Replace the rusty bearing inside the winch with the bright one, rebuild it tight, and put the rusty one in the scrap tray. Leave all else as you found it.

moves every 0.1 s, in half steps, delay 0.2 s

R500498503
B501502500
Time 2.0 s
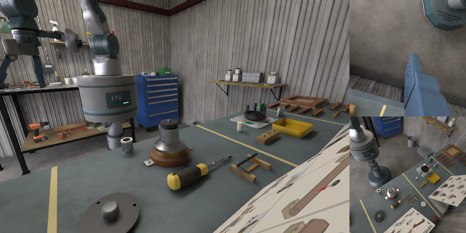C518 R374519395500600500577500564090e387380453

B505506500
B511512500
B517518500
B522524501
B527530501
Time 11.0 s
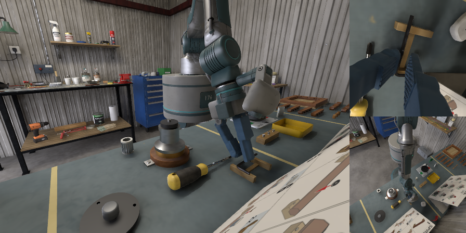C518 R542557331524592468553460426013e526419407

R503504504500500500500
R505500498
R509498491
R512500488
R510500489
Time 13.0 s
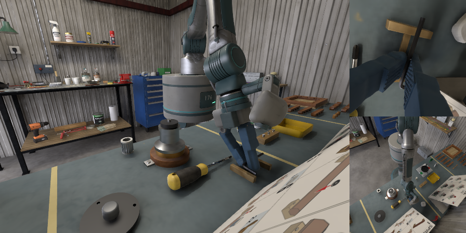C518 R544560328524592467553460426004e528422406

R440400541526488520500
R428406542533484528500
R421414542537484535500
R423430543537484540500
R432454542538484545500
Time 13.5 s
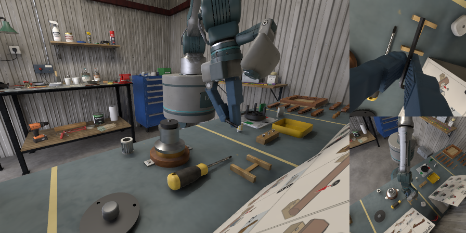C518 R531533338512598485565481427004e525405417

R441470537537486548500
R442480531537486550500
R445484530536484550500
R446490531535484549500
R449492528534484550500
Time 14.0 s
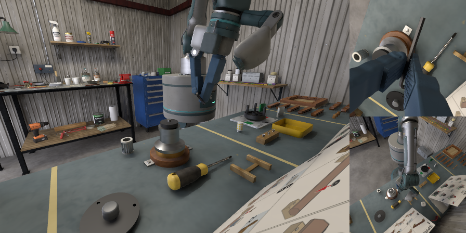C518 R514522347473595518572532438004e529407415

R449494528534484551500
R452500527534484550500
R453510527533486547500
R462522522526488540500
R476534516516492524500
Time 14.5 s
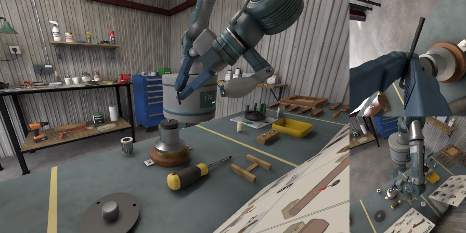C518 R500521354433564537555576466004e536421406

R489532511507496511500
R497516506
R500502502500498500500
hold
hold
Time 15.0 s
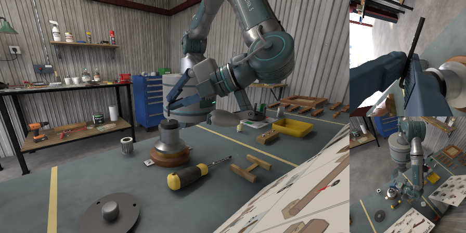C518 R494528357420544540539590480004e538434401

R500500504
R498508504
R498512502
R498510502
R500504502
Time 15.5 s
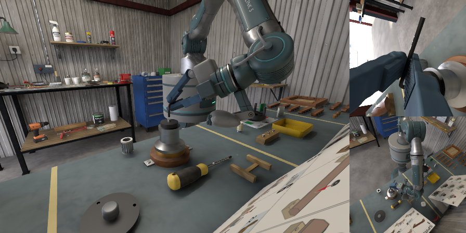C518 R494528357420544539540590480004e538434401

R502504502
R502502502
R504500502
hold
R504498502
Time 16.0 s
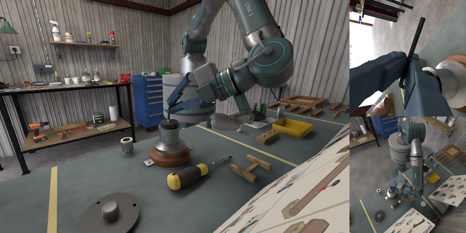C518 R494530357419544539539590480004e538436400

R502496504500498500500
R500498504500492500500
R496500504500488500500
R494500504500486498500
R496500504500488498500
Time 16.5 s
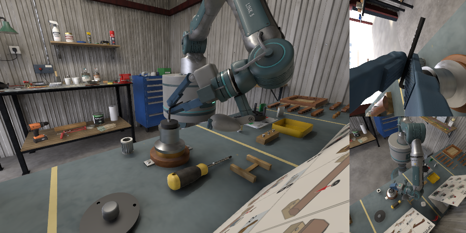C518 R494531357418544538540590481004e538435400

R498500504500492500500
hold
hold
hold
R496500502502486500500
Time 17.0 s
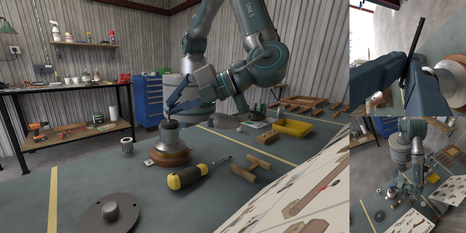C518 R493531357416544530542590484004e539432402

R492500502502472500500
R490500501500464500500
R490500501502464498500
R490498500502464498500
R490500499502464501500
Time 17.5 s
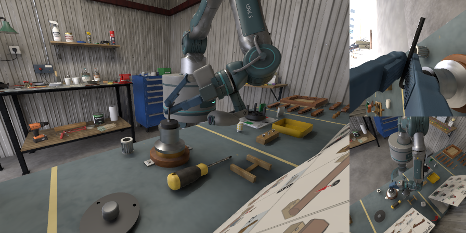C518 R491531356411544511544590493004e540427404

R492500499502464501500
R492498499503464499500
R492498498503464499500
R492500497502466501500
R496500499502478501500
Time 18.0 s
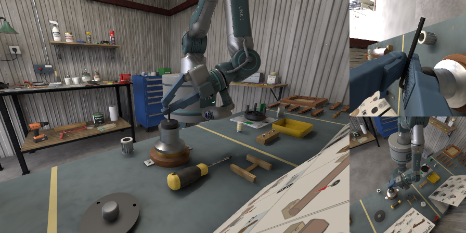C518 R489531355413545480544590509004e540418409

hold
hold
R500500506503502500500
R502496507503506500500
R506472505501506499500
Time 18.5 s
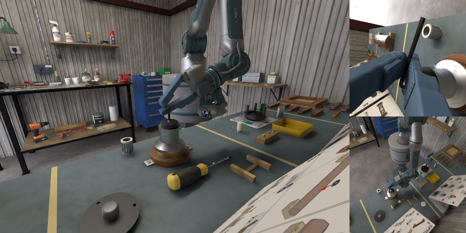C518 R488531354416544469542590514004e538415410

R510448503498506493500
R523446501496516476500
R532464495496528461500
R541484485496534452500
R543498480494536449500
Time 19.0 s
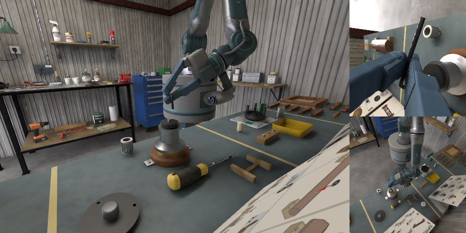C518 R491522354419554478554584509004e538407416

R545500482494534450500
R547496484494534448500
R550496485494534448500
R549498486492534448500
R549504483491534449500
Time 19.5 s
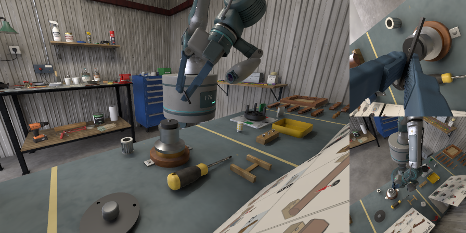C518 R504521349447585496584551482004e533401420

R551506481491534450500
R555514480489534449500
R562524477487536450500
R570540475482536453500
R576558468479536459500
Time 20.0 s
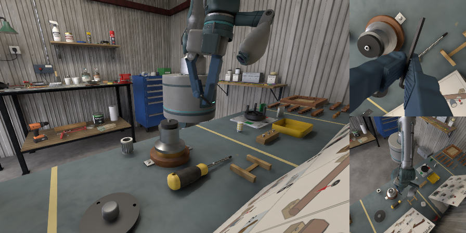C518 R518524343489599498587508452004e526401420

R580572464476536463500
R578582458473536468500
R567584461476532473500
R554582467479526477500
R534576479487516487500
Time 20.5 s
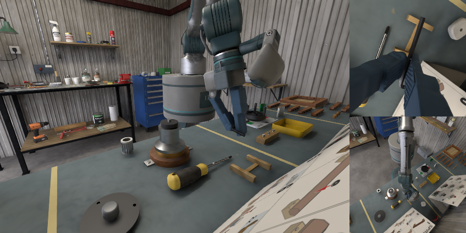C518 R538543333519595476563470429004e526409414

R519570490
R509552495
R503534499498500499500
R501514503
R500502504498500499514
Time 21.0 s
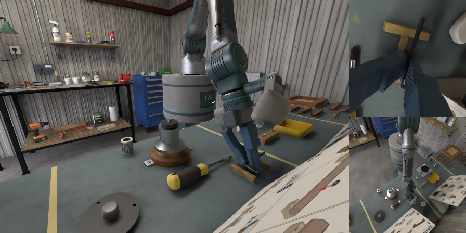C518 R545561328523592467554460426004e528423405

R500498504500500500504
hold
hold
hold
hold
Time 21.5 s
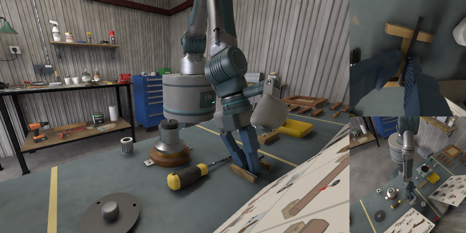C518 R545562328524591467553460426010e528424404

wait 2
R494476513
R482450523500500500520
R467426526
R452416526
R435414524502500501500
